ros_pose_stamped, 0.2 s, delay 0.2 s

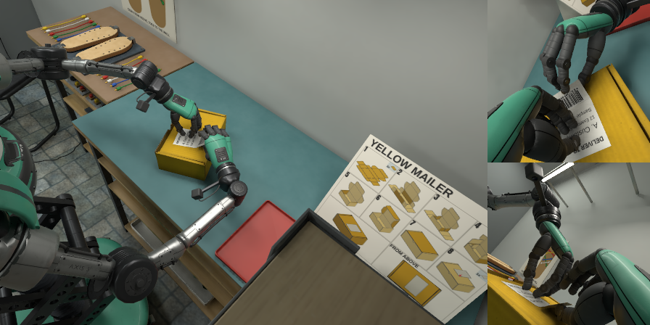R 556 -3 113, 12 88 -47, 7 46 88, 20, tips 14 26 125, 22 62 126, 5 62 125, -13 63 121, -28 64 109. L 528 64 94, 3 -3 -100, -80 60 -4, 9, tips 15 -36 124, 21 -60 126, 4 -59 125, -12 -60 122, -28 -62 109. Base. Camera 242 -609 826, 40 50 -76, 84 -53 10
right_pose: {position: {x: 0.5558, y: -0.0029, z: 0.1132}, orientation: {x: 0.061, y: 0.855, z: 0.515, w: 0.032}}
right_gripper: {position: 0.0204}
right_thumb: {thumb_x: 0.0142, thumb_y: 0.0265, thumb_z: 0.1246}
right_index: {index_x: 0.0220, index_y: 0.0616, index_z: 0.1256}
right_middle: {middle_x: 0.0046, middle_y: 0.0620, middle_z: 0.1248}
right_ring: {ring_x: -0.0126, ring_y: 0.0628, ring_z: 0.1215}
right_little: {little_x: -0.0278, little_y: 0.0637, little_z: 0.1094}
left_pose: {position: {x: 0.5281, y: 0.0636, z: 0.0937}, orientation: {x: -0.448, y: 0.894, z: -0.020, w: 0.007}}
left_gripper: {position: 0.0086}
left_thumb: {thumb_x: 0.0154, thumb_y: -0.0359, thumb_z: 0.1241}
left_index: {index_x: 0.0209, index_y: -0.0601, index_z: 0.1257}
left_middle: {middle_x: 0.0037, middle_y: -0.0588, middle_z: 0.1252}
left_ring: {ring_x: -0.0124, ring_y: -0.0600, ring_z: 0.1220}
left_little: {little_x: -0.0277, little_y: -0.0624, little_z: 0.1093}
base: {forward: 0.0000, left: 0.0000, turn_left: 0.000}

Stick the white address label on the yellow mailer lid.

right_pose: {position: {x: 0.5545, y: -0.0205, z: 0.1158}, orientation: {x: 0.062, y: 0.855, z: 0.514, w: 0.031}}
right_gripper: {position: 0.0172}
right_thumb: {thumb_x: 0.0138, thumb_y: 0.0292, thumb_z: 0.1237}
right_index: {index_x: 0.0207, index_y: 0.0617, index_z: 0.1258}
right_middle: {middle_x: 0.0036, middle_y: 0.0620, middle_z: 0.1248}
right_ring: {ring_x: -0.0126, ring_y: 0.0629, ring_z: 0.1214}
right_little: {little_x: -0.0277, little_y: 0.0642, little_z: 0.1094}
left_pose: {position: {x: 0.5247, y: 0.0680, z: 0.0780}, orientation: {x: -0.448, y: 0.894, z: -0.008, w: 0.003}}
left_gripper: {position: 0.0106}
left_thumb: {thumb_x: 0.0154, thumb_y: -0.0339, thumb_z: 0.1240}
left_index: {index_x: 0.0209, index_y: -0.0591, index_z: 0.1247}
left_middle: {middle_x: 0.0037, middle_y: -0.0598, middle_z: 0.1252}
left_little: {little_x: -0.0278, little_y: -0.0623, little_z: 0.1093}
